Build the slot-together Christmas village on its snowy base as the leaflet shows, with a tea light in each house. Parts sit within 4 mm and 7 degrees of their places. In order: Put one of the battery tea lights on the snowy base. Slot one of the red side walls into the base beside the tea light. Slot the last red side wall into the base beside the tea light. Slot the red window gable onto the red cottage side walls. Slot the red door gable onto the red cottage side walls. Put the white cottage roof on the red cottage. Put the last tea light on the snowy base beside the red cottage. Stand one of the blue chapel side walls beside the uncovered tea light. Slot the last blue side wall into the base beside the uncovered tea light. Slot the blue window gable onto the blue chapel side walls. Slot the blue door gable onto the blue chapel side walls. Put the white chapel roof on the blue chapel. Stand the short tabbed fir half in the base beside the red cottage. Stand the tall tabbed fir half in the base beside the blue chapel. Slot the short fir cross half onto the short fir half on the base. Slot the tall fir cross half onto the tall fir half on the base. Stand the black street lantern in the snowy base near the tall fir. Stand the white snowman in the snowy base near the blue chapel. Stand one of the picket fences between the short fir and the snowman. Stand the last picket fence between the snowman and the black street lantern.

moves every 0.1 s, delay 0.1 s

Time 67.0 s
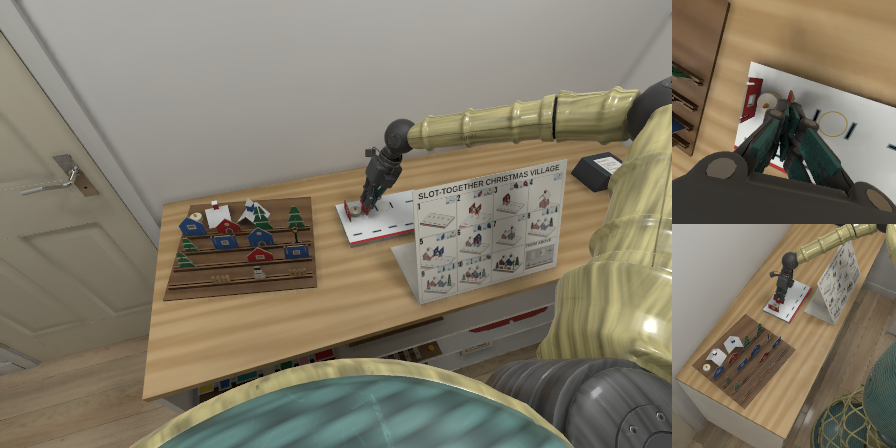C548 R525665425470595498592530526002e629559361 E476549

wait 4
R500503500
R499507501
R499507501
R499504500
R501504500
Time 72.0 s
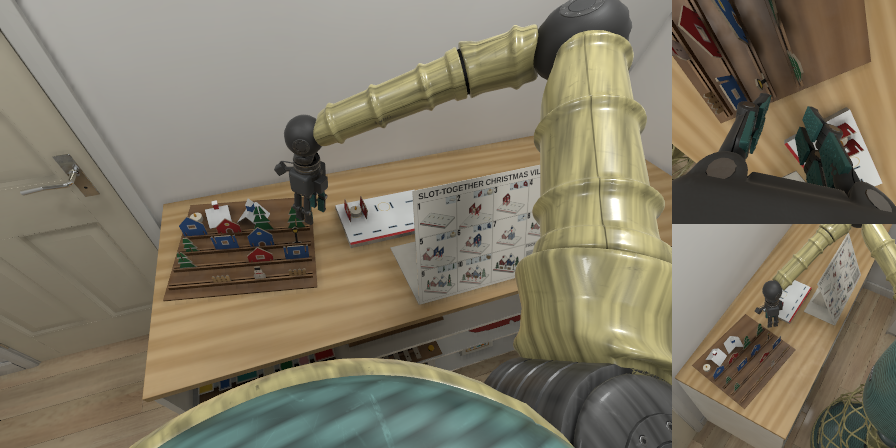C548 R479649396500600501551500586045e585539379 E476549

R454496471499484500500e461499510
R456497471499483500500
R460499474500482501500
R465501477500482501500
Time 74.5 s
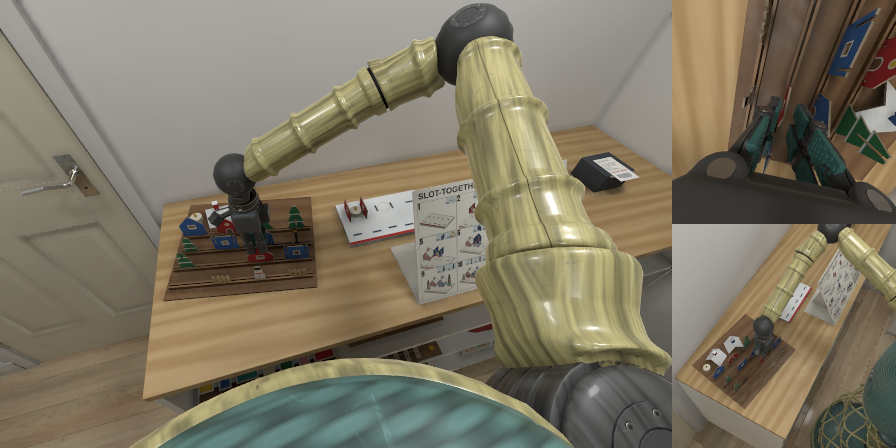C548 R449662377500600500490500599017e553546386 E476549

R500515499
R500510500
R500506500
hold
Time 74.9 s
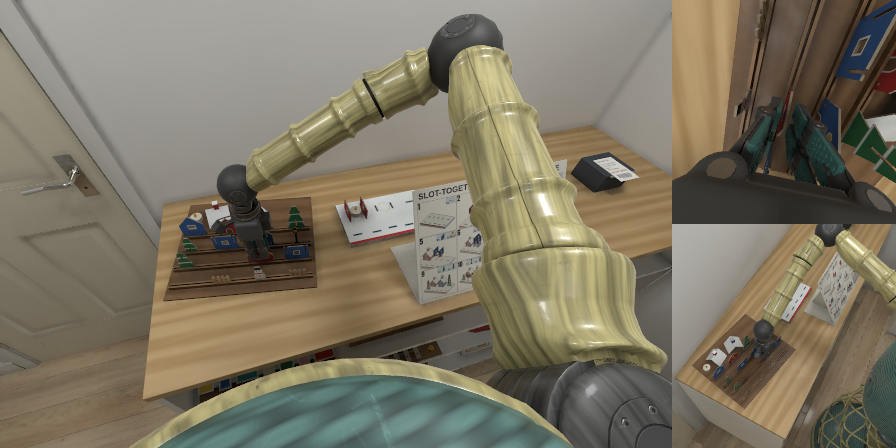C548 R449666377500600500490500599017e552548387 E476549

hold
R500499499500500501483
hold
hold
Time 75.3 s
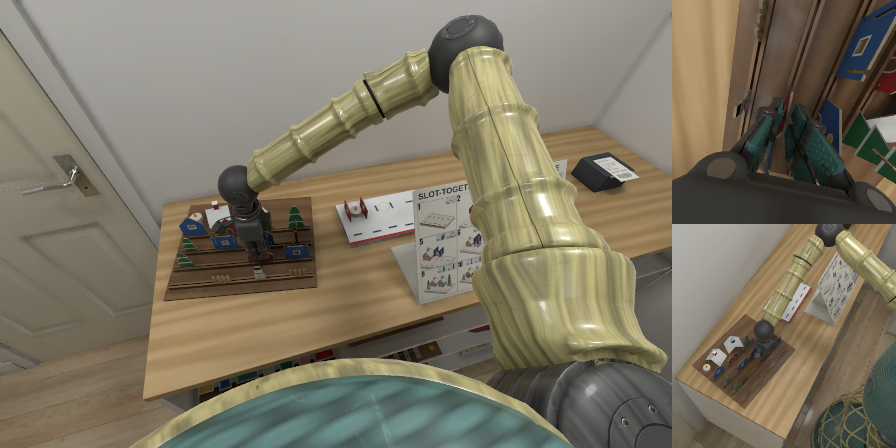C548 R449666377499600500490500599002e552548387 E476549

hold
R500499500
R500495500
R500489500
R500483500e504493498
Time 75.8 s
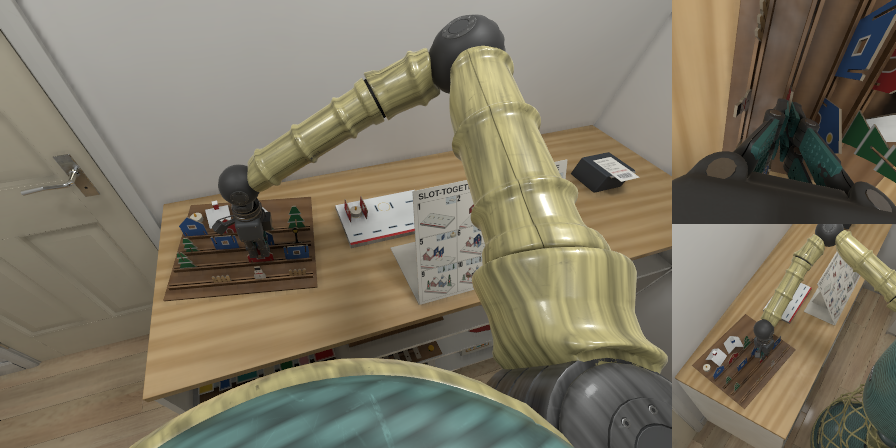C548 R449664377499600500490500599002e553547387 E476549

R500480499e506493498
R499480500
R499482500
R500490500
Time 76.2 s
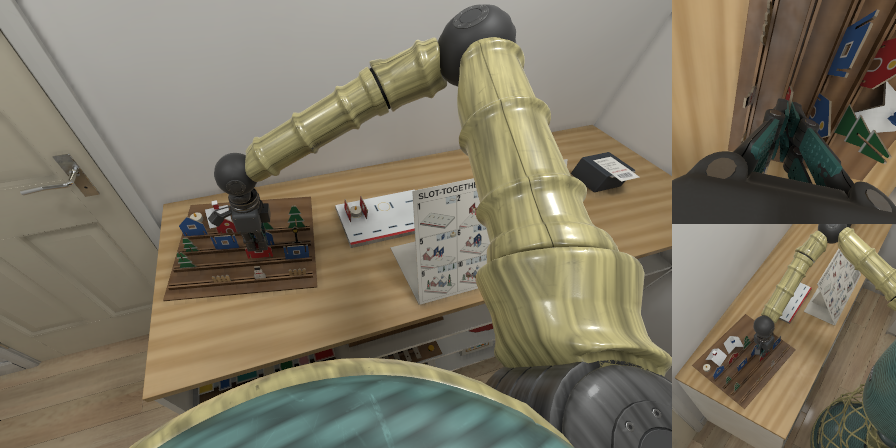C548 R449656377499600500490500599002e556543386 E476549

R500497500
hold
hold
R501490501
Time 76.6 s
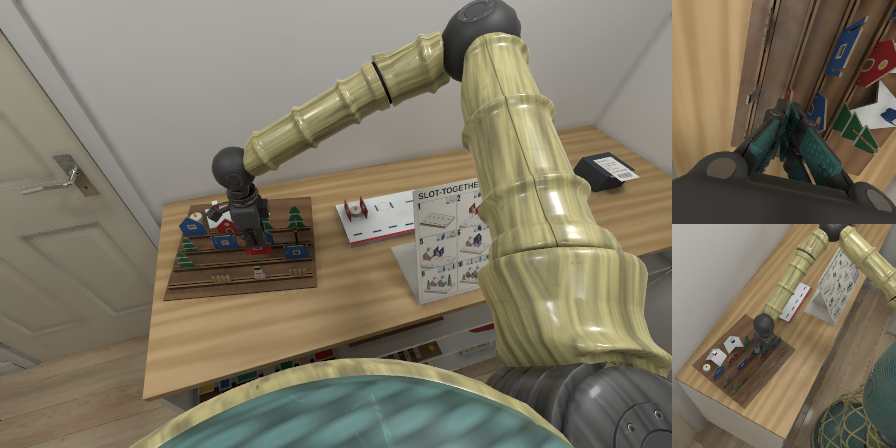C548 R449655377499600500490500599002e556543385 E476549

R504480503501499500500
R514473511501497499500
R525473518500496499500
R533478526499497500500
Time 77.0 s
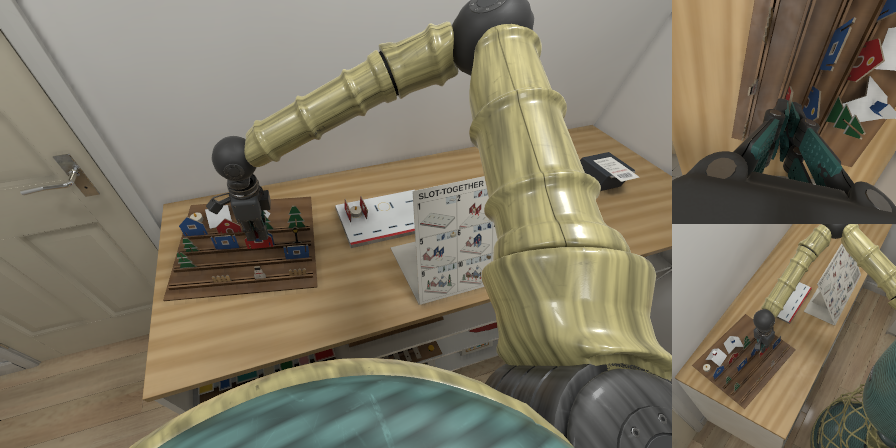C548 R453646381499600501487499599002e564537384 E476549

R539487530499497500500
R540494531
R540499531500498499500e538507493
R540502531501497499500e537508492
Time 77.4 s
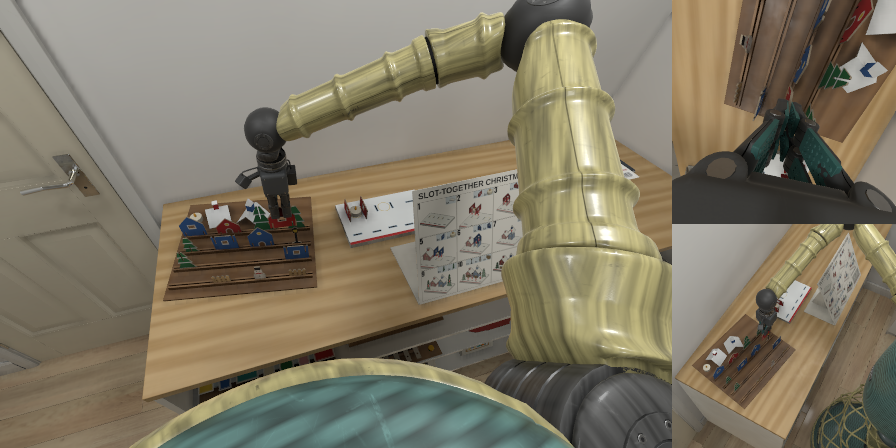C548 R470641393499600500483500599002e582538380 E476549

R540503532e535507491
R540504532500498500500e532508491
R540504531500498499500e530509491
R540505531
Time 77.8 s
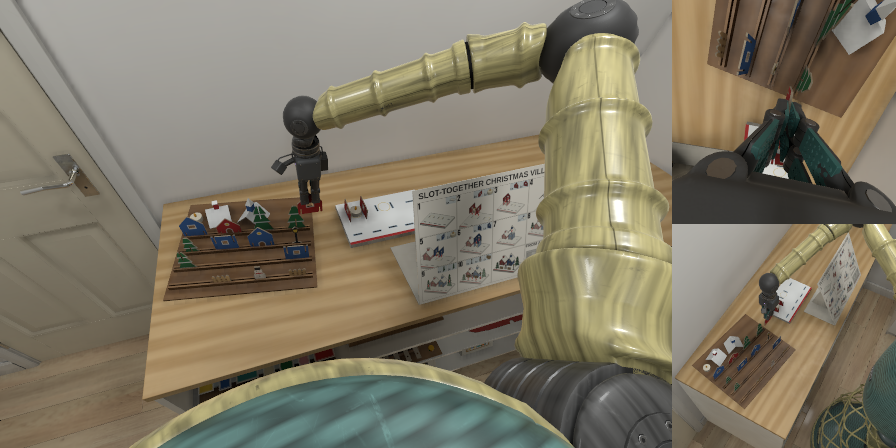C548 R487642407499600500480500598002e597542376 E476549

R539505530501499499500
R538506530501498500500
R537507528500498500500
R531507524500498500500
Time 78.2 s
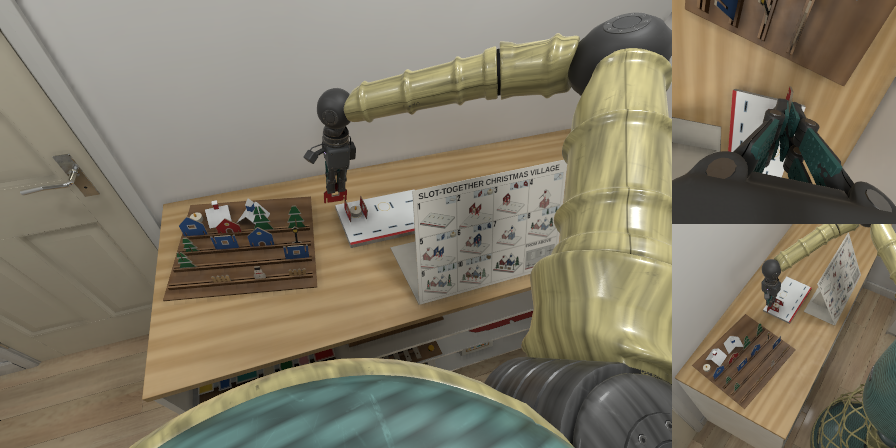C548 R506645422499600500477500597002e607546372 E476549

R524507519501498499500
R515508512501498499500
R508508506500498500500
R503508502
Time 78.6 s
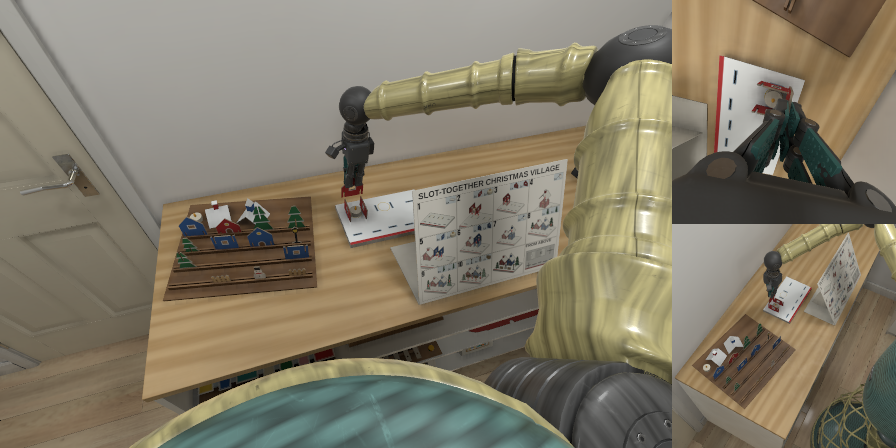C548 R514649428499600500474500597002e611548371 E476549

R501506500
hold
R499500499
hold
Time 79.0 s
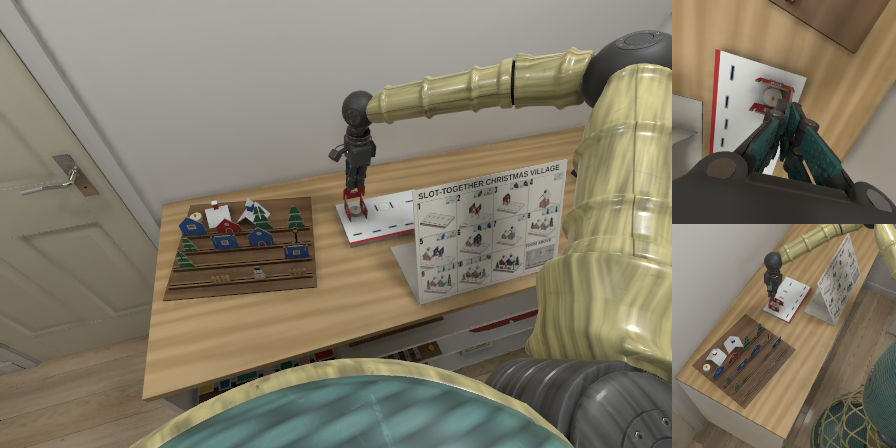C548 R515651428499600500474500596002e611549371 E476549

hold
hold
hold
hold
R499499500
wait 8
R500503501
R500506502
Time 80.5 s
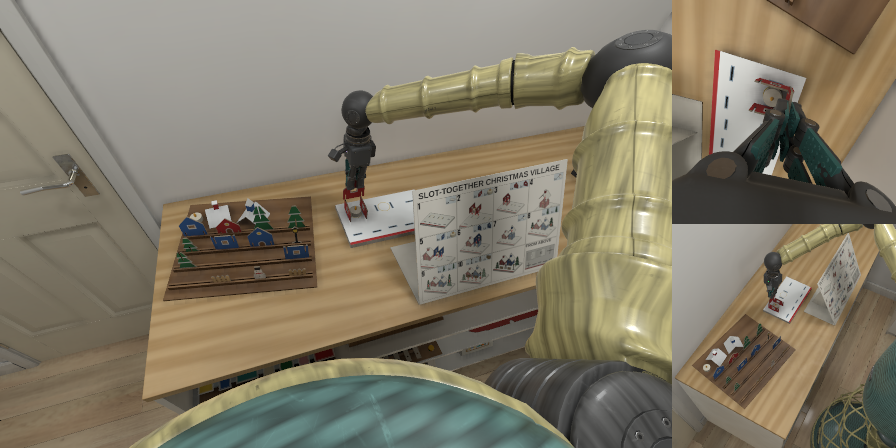C548 R515652429499600500474500596002e610549371 E476549

R500507501
R499508500
R499510500
R499512500
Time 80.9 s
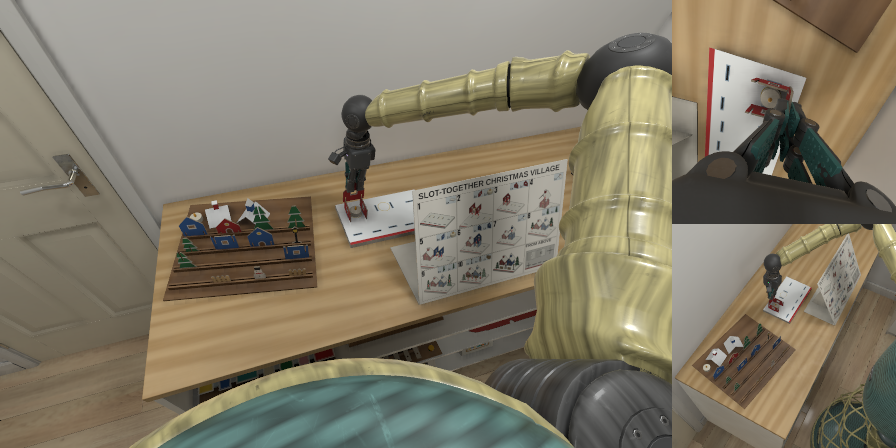C548 R514655429499600500474500596002e609550372 E476549

R500510500
R500506500
R500503498
R500502497
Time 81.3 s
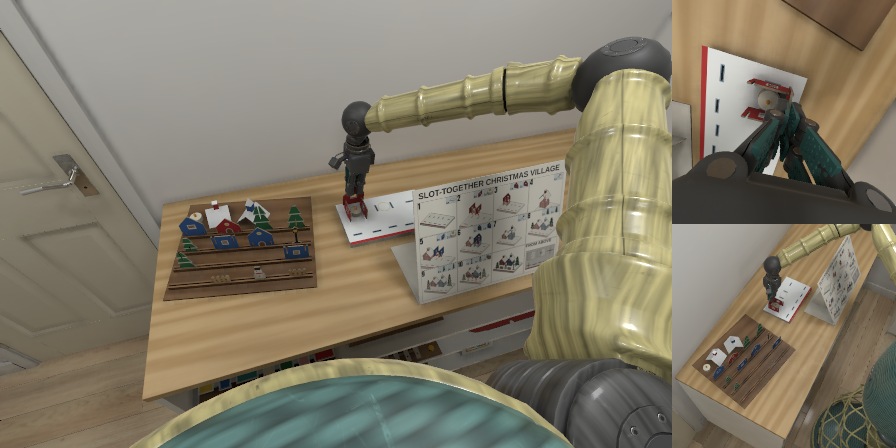C548 R514658429499600500474499596002e609552373 E476549

R500503496
R501503496
R501504497
R500502500
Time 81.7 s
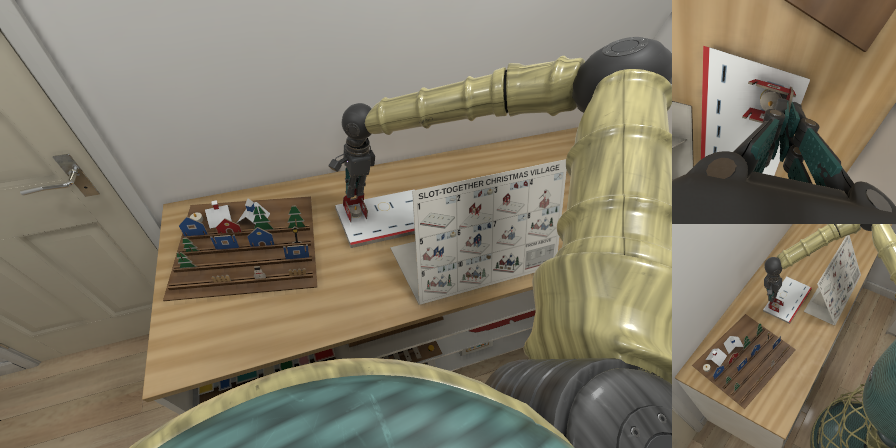C548 R515659428499600500474500596002e609552372 E476549

R499501501
R498501501
R499501501
hold
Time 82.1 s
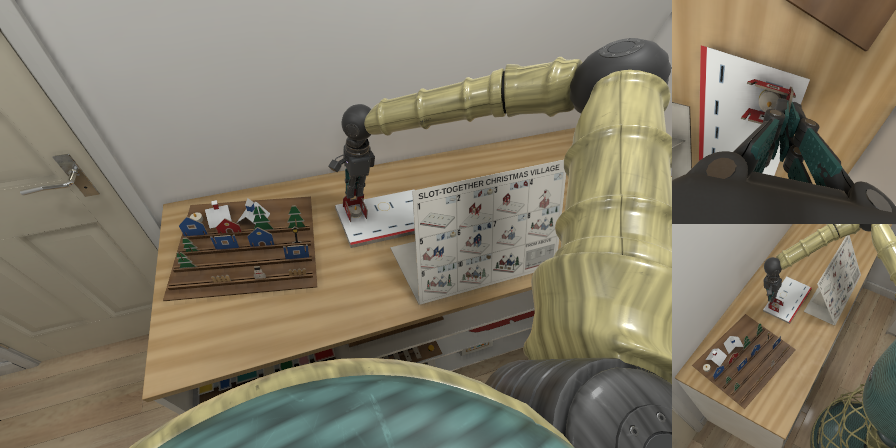C548 R515660429499600500474500596002e608552373 E476549

hold
hold
hold
R499504499
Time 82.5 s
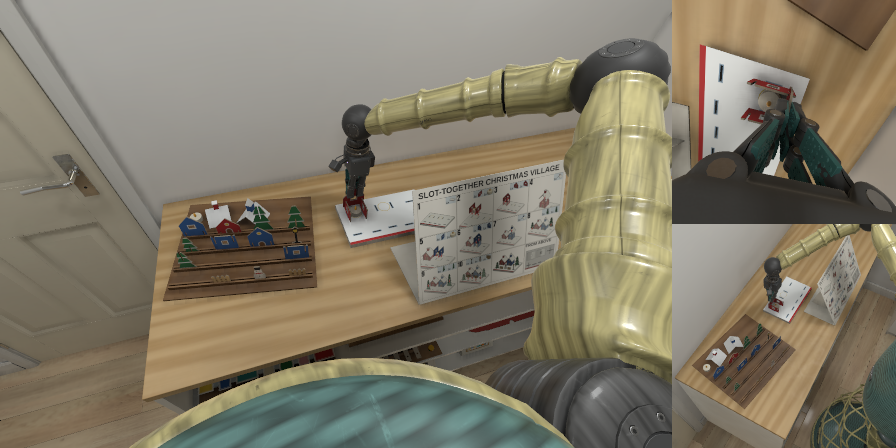C548 R515660429499600500474500596002e608552373 E476549

R499509499
R499509499
R499506500
hold
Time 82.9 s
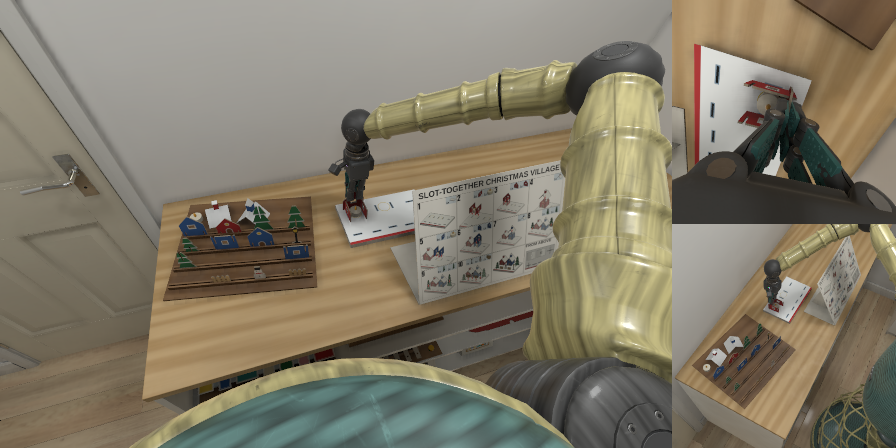C548 R514663429499600500474500596002e608553373 E476549

R500502499500500500514
R500502499500500499506
hold
R499499500500500500500
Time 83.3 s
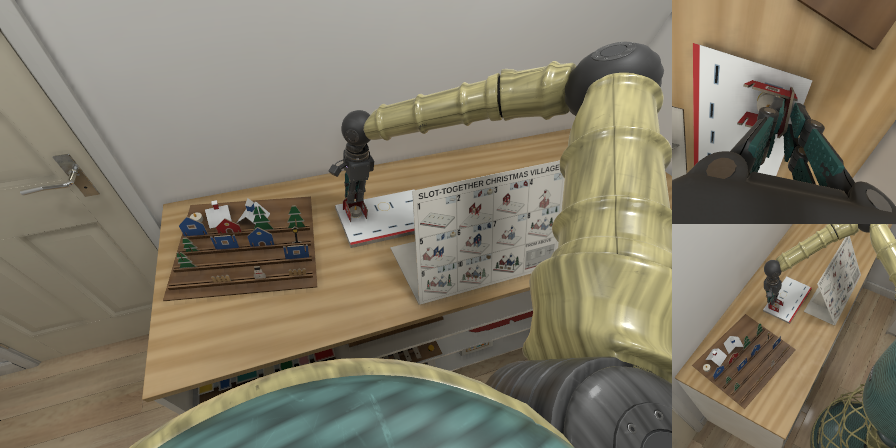C548 R515663429500600500474500596012e607553374 E476549

hold
hold
hold
R500489500e504499498
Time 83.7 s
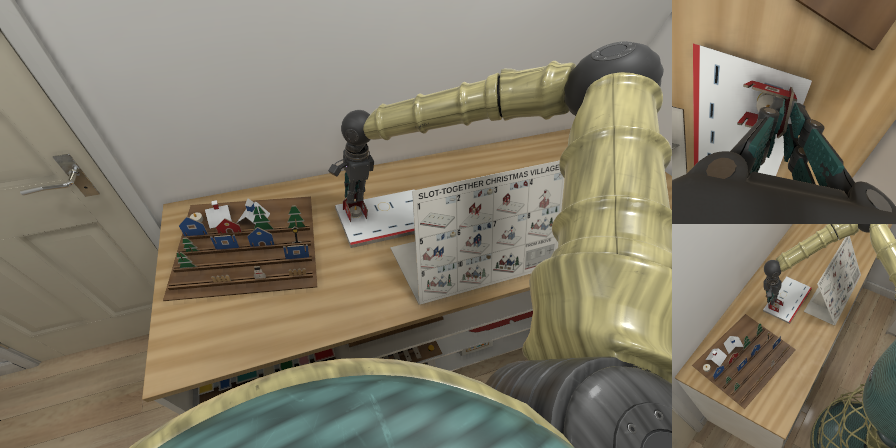C548 R514663429499600500474500596012e607553374 E476549

R498476499e506494496
R493463497500501500500
R484458495500502500500
R469463492500503499500
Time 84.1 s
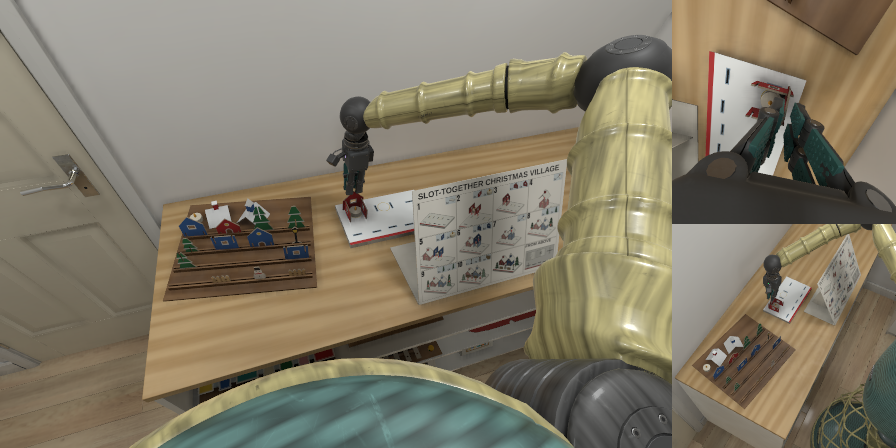C548 R511650428499600500475500597012e608549372 E476549

R456474488500503499500
R448484486500503500500
R446491485500503500533
R446496485
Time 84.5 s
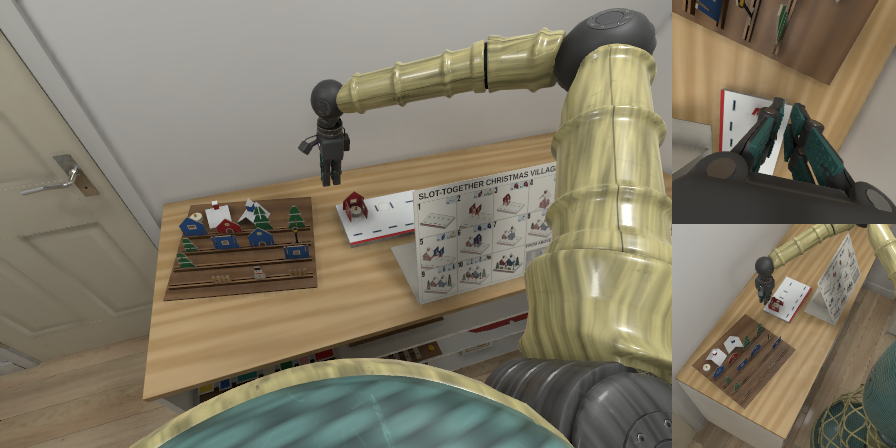C548 R491641422500600500480500598018e594542377 E476549

R446499485500502500500e456498514
R446501485
R446502485500502501500
R445502485
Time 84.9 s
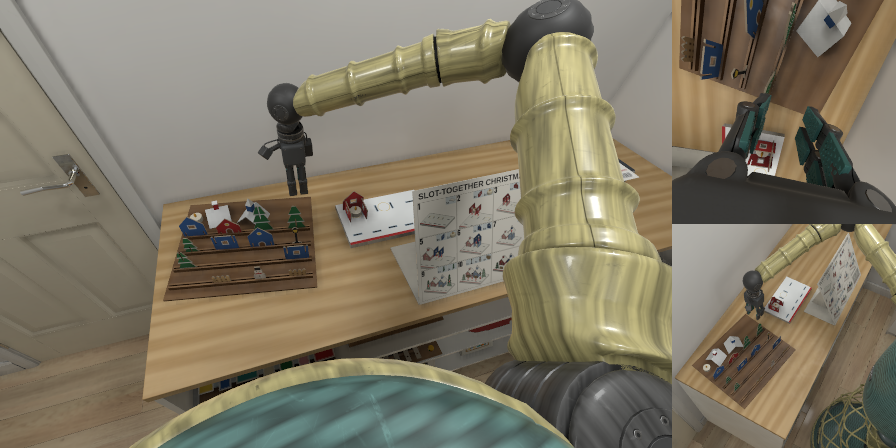C548 R467642416500600500482500598045e574541383 E476549

R446503485500501500500
R446504485500502500500
R446505485
R447507484500502501500
